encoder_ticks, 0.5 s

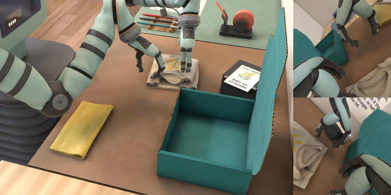R joints 48 -8 -44 100 50 -151 123, 436 79 89, 0 -1 -100, 99 -15 0, 40, tips 13 13 105, 17 66 106, 4 66 105. L joints 48 43 -27 93 105 -92 -7, 525 156 81, 0 -1 -100, -29 96 0, 44, tips 13 -11 104, 18 -67 105, 3 -68 105. Torso joints 226. Base. Camera 657 -693 642, -22 74 -63, 96 28 0
2593,1961,1551,3181,2621,330,3442,40,13,13,105,17,66,106,4,66,105,2591,2534,1745,3108,3246,999,1963,44,13,-11,104,18,-67,105,3,-68,105,226,0,0,2048

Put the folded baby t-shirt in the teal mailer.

2746,1885,1466,2949,2708,344,3688,40,13,13,105,17,66,106,4,66,105,2647,2488,1733,2976,3309,944,1818,44,13,-11,104,18,-68,105,3,-68,105,225,0,0,2048
